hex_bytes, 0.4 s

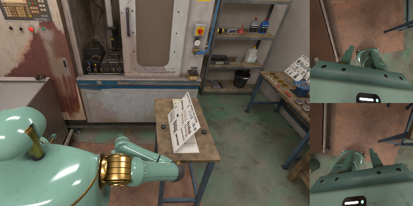R -168 955 697, -14 94 31, 91 0 42, 46. L -525 953 685, 11 94 33, 94 0 -33, 46. Base. Camera 1991, 2 61 80, 100 -3 0

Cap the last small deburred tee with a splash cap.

80080080080080080094A8008008008008008009567C86FD81B
